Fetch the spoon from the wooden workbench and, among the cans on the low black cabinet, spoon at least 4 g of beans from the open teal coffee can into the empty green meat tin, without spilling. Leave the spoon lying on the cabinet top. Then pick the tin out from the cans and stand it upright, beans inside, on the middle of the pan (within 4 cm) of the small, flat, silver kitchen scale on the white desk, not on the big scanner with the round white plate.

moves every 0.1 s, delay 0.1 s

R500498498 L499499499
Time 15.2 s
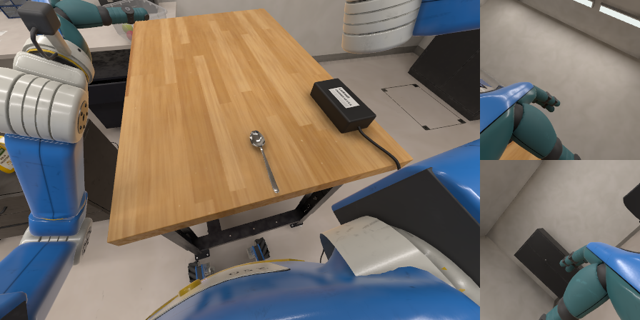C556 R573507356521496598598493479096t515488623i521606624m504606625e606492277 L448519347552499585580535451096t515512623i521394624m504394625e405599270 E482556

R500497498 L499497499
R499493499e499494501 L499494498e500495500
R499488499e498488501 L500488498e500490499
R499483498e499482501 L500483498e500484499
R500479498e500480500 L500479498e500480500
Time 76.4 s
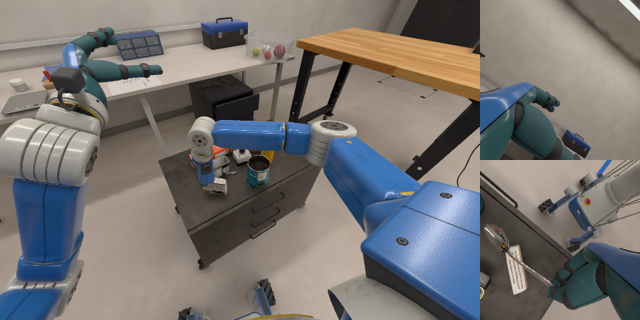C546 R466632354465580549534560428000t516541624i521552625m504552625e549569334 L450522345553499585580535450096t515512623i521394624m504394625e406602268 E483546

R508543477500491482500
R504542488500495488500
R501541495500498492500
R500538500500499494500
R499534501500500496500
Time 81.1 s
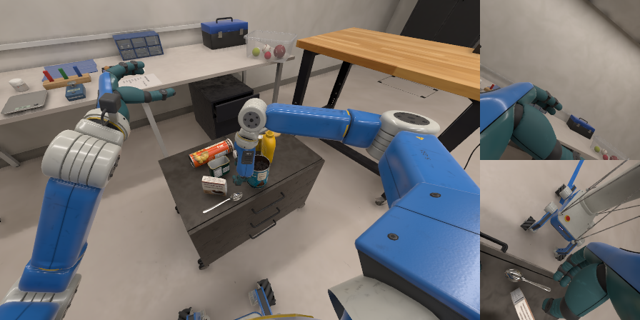C546 R501610354464581546496548412032t515524624i521570625m504570625e591557325 L453543355557515581575532442083t515502625i521404626m504403626e405606262 E483546

R534458509489521523500 L508552524488504505500t500500499i500501500m500502500
R534459509489521523500 L508551524488504505500t500494501i500504501m500502500
R534459510488522523500e539482463 L508551524488503505500t500507499i500497499e501501499
R534459509488522523500 L509551524489503504500e501500502
R533459509489521522500 L509551524489503505500e502498505
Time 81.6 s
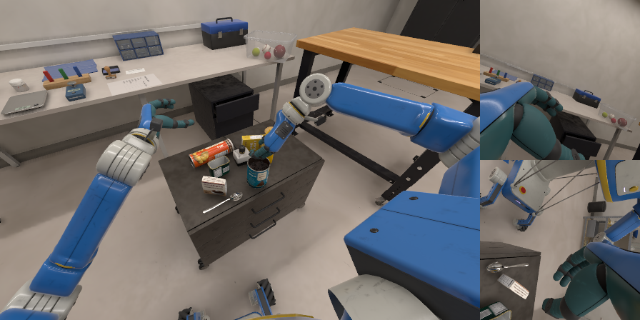C546 R518588359451573547447518417032t515524624i521570625m504570625e613548305 L458571367559535572568525431078t515499625i521406626m504405626e405608260 E483546

R532460508490521522500 L508552524489503505500e503497508
R527465508491518519500 L508550524489503505500
R522472506492515516500e513491475 L508551525488504505500
R512483503496508510500 L508551525488504505500
R504494501498503504500 L508552525488503504500
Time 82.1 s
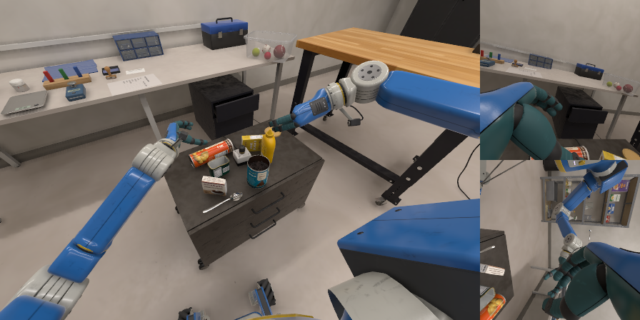C546 R530572363444564552425487435032t515524624i521570625m504570625e622540291 L462599380560555559562516423081t515501624i521405625m504405626e407606266 E483546

L509552525489503504500
L509551525489503505500e515489522
L508551524489503505500e516487524
L508549524489503505500
L507543521491503504500
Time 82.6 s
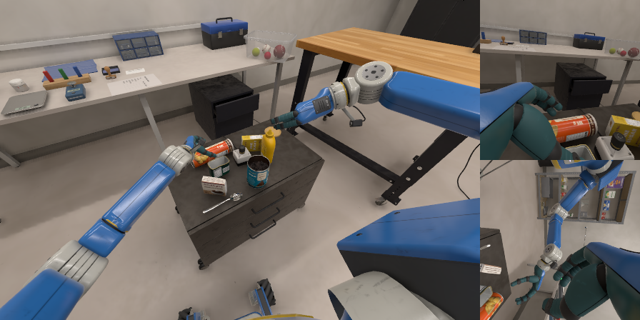C546 R530572363444564552425486435032t515524624i521570625m504570625e622540291 L467625392558568545557505418081t515501624i521405625m504405626e414602274 E483546

L506533516493502504500
L503519508495501502500
L501505502498500501500
hold
hold
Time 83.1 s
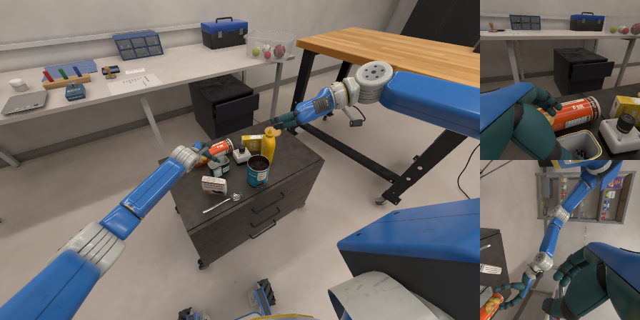C546 R530572363444564552425486435032t515524624i521570625m504570625e622540291 L469637397556574537555500416081t515501624i521405625m504405626e422598282 E483546

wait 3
R499498498 L499497498
R499498497
hold
hold
R500499499
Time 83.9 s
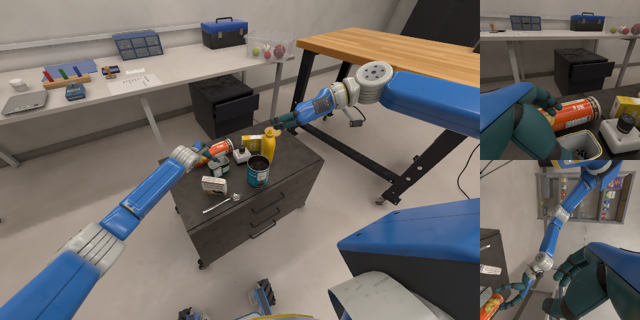C546 R530572363444564552425486435032t515524624i521570625m504570625e622540290 L468637397556574537555500416081t515501624i521405625m504405626e422598282 E483546

hold
L501503500
L504510501
L506518503
L506524504
L506525503
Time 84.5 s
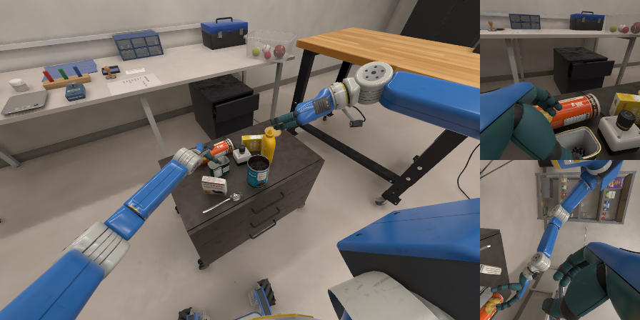C546 R530573363444565552425486435032t515524624i521570625m504570625e622540290 L470641398556574537555500416081t515501624i521405625m504405626e425598282 E483546

L505523502
L503519501
L502517501
L501514500
L501511500
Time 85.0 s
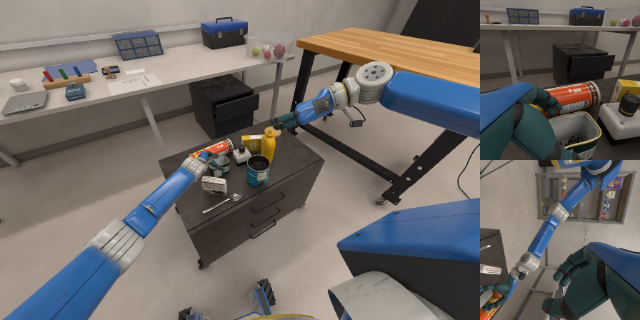C546 R530573363444565552425486435032t515524624i521570625m504570625e622540290 L472654400556574537555500416081t515501624i521405625m504405626e434598284 E483546

L501507499
hold
hold
hold
Lt500495500i500505500m500504500
hold
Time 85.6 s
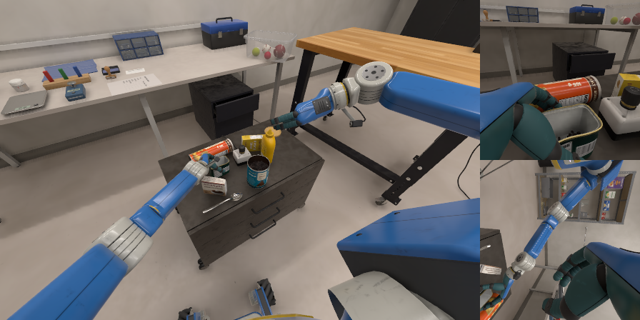C546 R530573363444564552425486435032t515524624i521570625m504570625e622540290 L473657400556574537555500416080t515501624i521406625m504406626e436598285 E483546

Lm500504500
Lt500496500i500505500m500505500
Lt500496500i500505500m500505500
Lt500496500i500505500m500505500
Lt500496500i500505500m500505500
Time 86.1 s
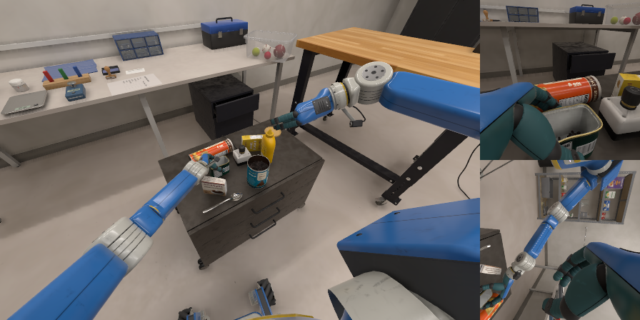C546 R530573363444564552425486435032t515524624i521570625m504570625e622540290 L473657400556574537555500416066t515494624i521413625m504413626e436598285 E483546

Lt500496500i500505500m500505500
Lt500496500i500505500m500505500
Lt500496500i500505500m500505500
Lt500496500i500505500m500506500
Lt500496500i500505500m500506500
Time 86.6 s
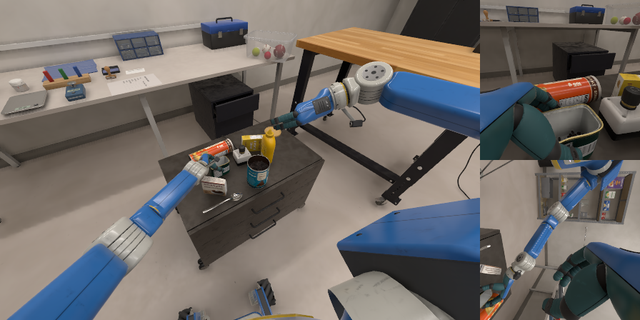C546 R530573363444564552425486435032t515524624i521570625m504570625e622540290 L473657400556574537555500416054t515489624i521420625m504420626e436598285 E483546

Lt500496500i500505500m500506500
Lt500499500i500501500m500501500
Lt500494500i500503500m500501499
Lt500488499i500505499m500502499
Lt501485498i500508498m500504498
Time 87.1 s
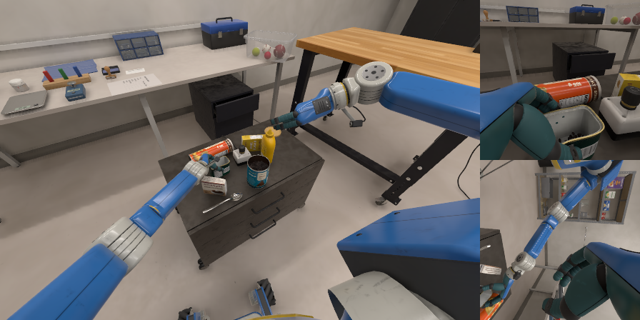C546 R530573363444564552425486435032t515524624i521570625m504570625e622540290 L473657400556574537555500416049t515488625i521424626m504423626e436598285 E483546

Lm500505499
Lt501486498i500510499m500507499
hold
hold
hold
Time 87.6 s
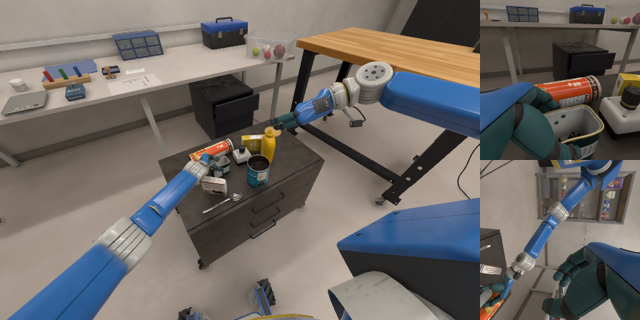C546 R530573363444564552425486435032t515524624i521570625m504570625e622540290 L473657400556574537555500416047t515486624i521425626m504424626e436598285 E483546

L500492499
L500483500e491497501
L499472499e484496500
L499463499
L499455498
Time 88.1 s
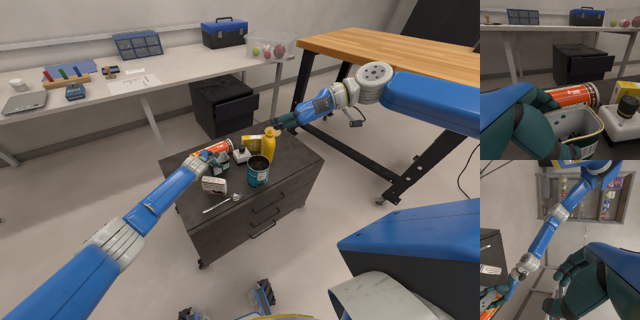C546 R530573363444564552425486435032t515524624i521570625m504570625e622540290 L473648400556574537555500417047t515486624i521425626m504424626e430598284 E483546

L499449498
L497447497
L494447495
L490448492e478488502
L488448490500499500500e477487501
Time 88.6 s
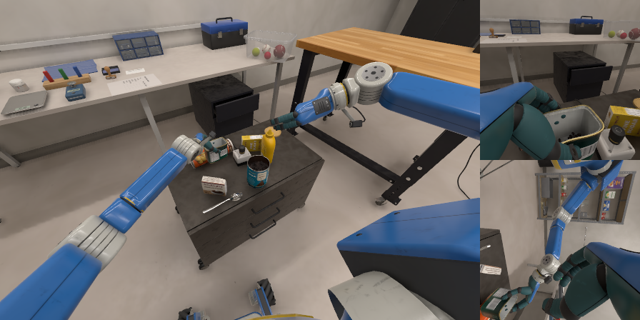C546 R530573363444564552425486435032t515524624i521570625m504570625e622540290 L471625399556574537555500417047t515487624i521425626m504424626e422595284 E483546

L487449489e479486501
L486449488500499500500e481486500
L484450487e481485500
L483451485500499500500e481485500
L482452484500499499500e481485499
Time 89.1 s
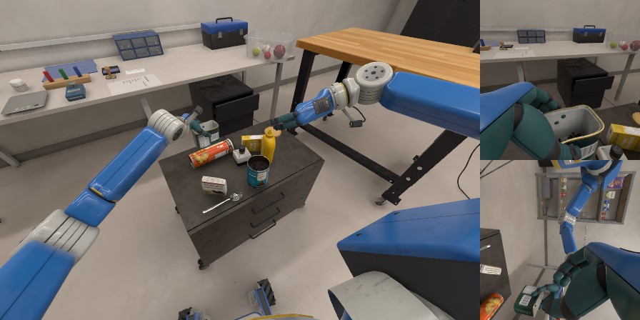C546 R530573363444564552425486435032t515524624i521570625m504570625e622540290 L463597392555575538557501418047t515487624i521425626m504424626e409587284 E483546

L481452484500498499500e482484499
L481453484
L481454484500499500500
L483460486500499500500
L486467489500499500500
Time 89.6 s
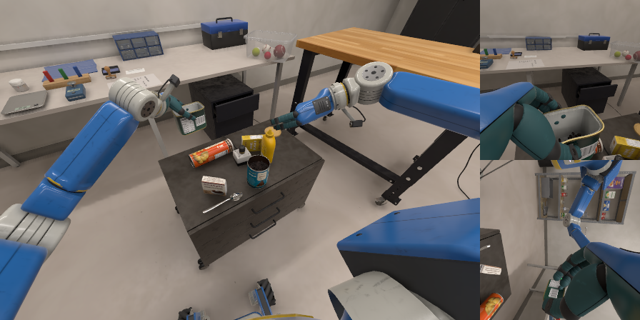C546 R530573363444564552425486435032t515524624i521570625m504570625e622540290 L455576385554574540559500419047t515487624i521425626m504424626e402580283 E483546

L493482493
L497491497
hold
hold
hold
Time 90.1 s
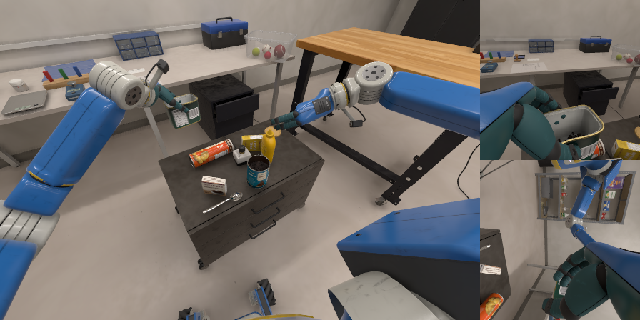C546 R530573363444565552425486435032t515524624i521570625m504570625e622540290 L452570383554574540559500420047t515487624i521425626m504424626e399576283 E483546

hold
B500503501
B499510502
B497519504
B496529506
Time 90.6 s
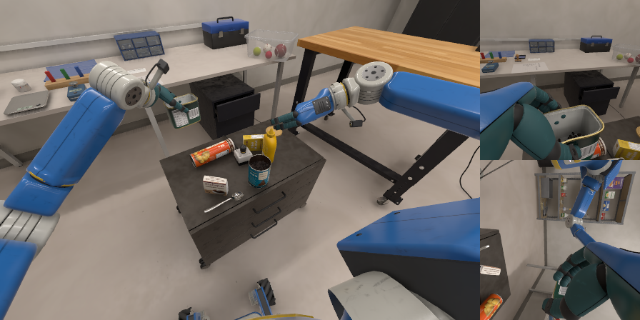C546 R529573363443564552425486435032t515524624i521570625m504570625e621540290 L451570383554574540559500420047t515487624i521425626m504424626e399576283 E483546

B495537508
B494546510
B493552511
B492558512
B491562514
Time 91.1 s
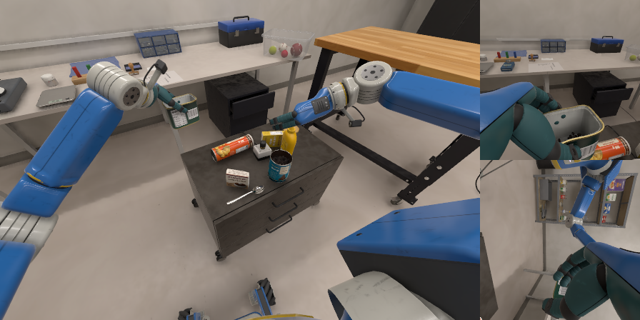C546 R529573363444564552425486435032t515524624i521570625m504570625e621540290 L451570383554574540559500420047t515487624i521425626m504424626e398577282 E483546

B490566515
B490569515
B490571515
B490571516
B491567515
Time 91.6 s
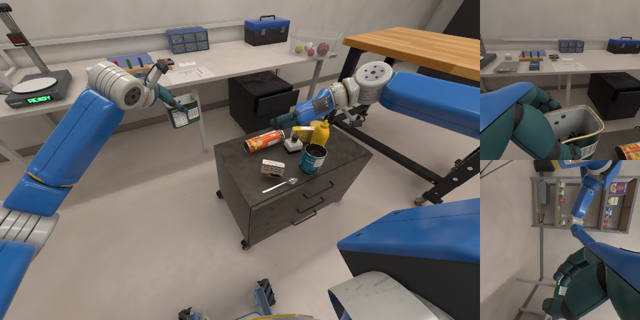C546 R530573363444565552425486435032t515524624i521570625m504570625e622540290 L452570383554574540559500420047t515487624i521425626m504424626e399576283 E483546

B491564514
B492560513
B492555512
B493548511
B494541510
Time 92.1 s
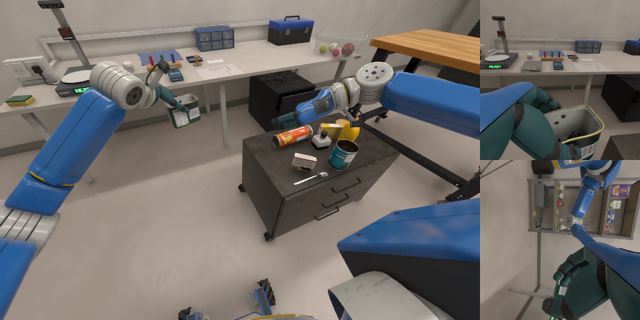C546 R530573363444565552425487435032t515524624i521570625m504570625e623540291 L452570383554574540559500420047t515487624i521425626m504424626e400576284 E483546

B496532507
B497523505
B498513503
B500504501
B504501500
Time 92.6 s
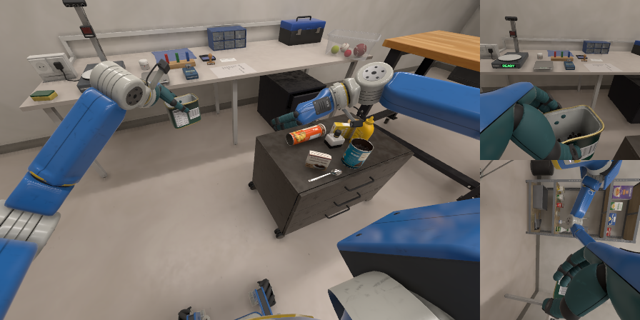C546 R531572363444565552425487435032t515524624i521570625m504570625e623540291 L453570383554574540559500420047t515487624i521425626m504424626e401576284 E483546

B510501500
B516502500
B522503500
B527504501
L498499499 B533505501
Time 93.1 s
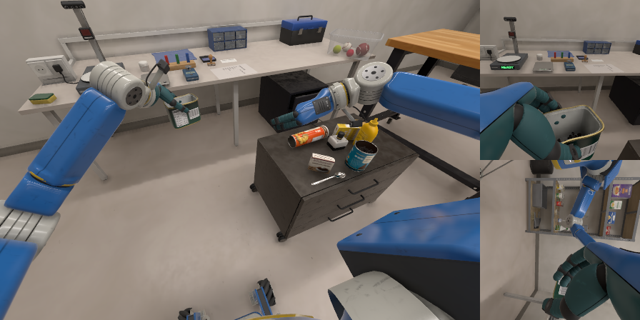C546 R530573363444564552425486435032t515524624i521570625m504570625e622540291 L452570383554574540559500420047t515487624i521425626m504424626e399576284 E483546

B538506501
B543506501
B547507501
B553508501
B556509501
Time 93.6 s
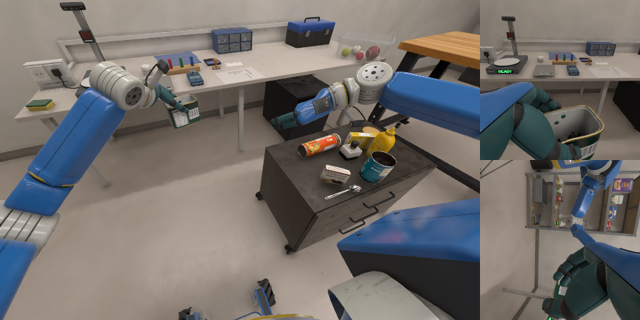C546 R530573363444564552425486435032t515524624i521570625m504570625e621540291 L452570383554574540559500420047t515487624i521425626m504424626e399576284 E483546

B560509501
B563509502
B567510502
B569510501
B570511501
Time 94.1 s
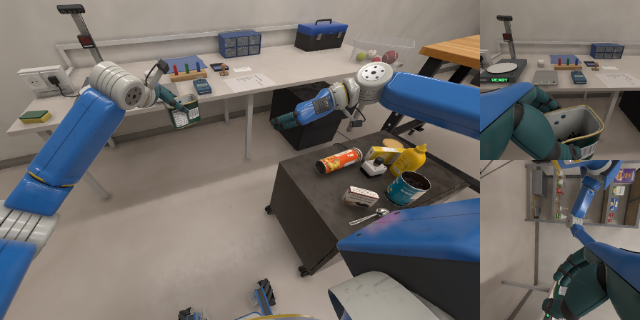C546 R530573363444564552425486435032t515524624i521570625m504570625e623540287 L452570383554574540559500420047t515487624i521425626m504424626e401576280 E483546

B572511502
B574512502
B576512502
B576512502
B574511502
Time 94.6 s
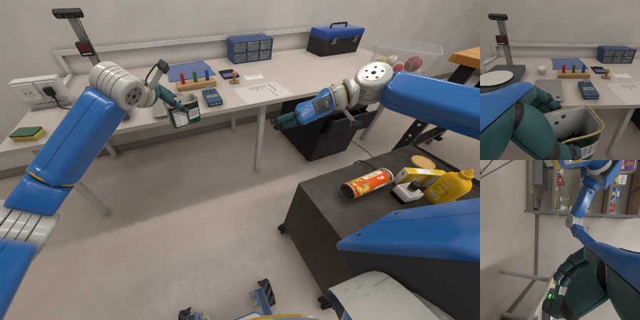C546 R530573363444565552425486435032t515524624i521570625m504570625e622540290 L452570383554574540559500420047t515487624i521425626m504424626e399576283 E483546

B573511502
B573511502
B573511501
B569510501
B567510502
